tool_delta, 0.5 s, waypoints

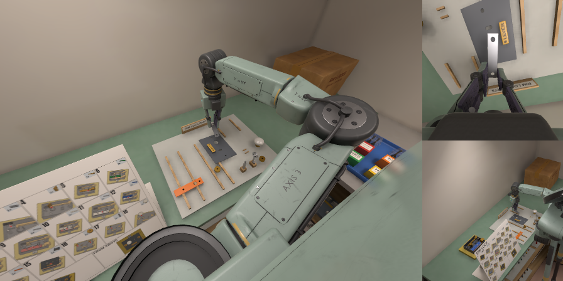R 7 436 496, 1 100 1, -97 1 -26, 17. Base. Head -30 48. Camera 541, 0 74 67, 100 0 0

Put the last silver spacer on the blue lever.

R515647498499500434495 B500500500
